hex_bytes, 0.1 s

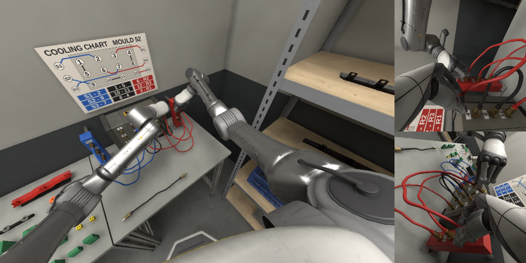R -112 522 686, -25 92 30, -82 -3 -57, 0, tips 18 39 123, 20 60 124, 7 48 68, -11 46 60. L -201 469 586, -32 69 65, -78 20 -60, 0, tips 18 -40 123, 19 -62 124, 7 -49 68, -11 -47 61. Base. Camera 713, 0 73 69, 100 0 0

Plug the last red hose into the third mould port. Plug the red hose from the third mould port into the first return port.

7F2800807800800800FFF800800800800800800800800800800800800800800800800800800FFF800800800800800800800800800800800800800800800
